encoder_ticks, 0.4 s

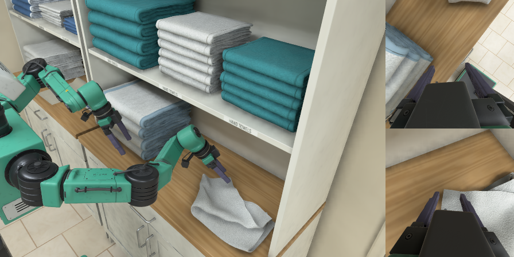R joints 81 43 -95 78 49 -71 79, 651 -331 35, 45 -38 -81, -57 -82 6, 53. L joints 111 33 -94 128 91 -71 50, 407 -45 151, 27 -27 -92, -74 -67 -2, 78. Torso joints 680. Camera -37 -865 810, 58 60 -55, 72 -69 0
2972,2539,970,2931,2606,1236,2947,53,3313,2418,978,3506,3078,1243,2613,78,680

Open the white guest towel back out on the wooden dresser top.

2941,2534,969,2910,2591,1273,2960,39,3313,2417,978,3503,3078,1244,2611,78,680
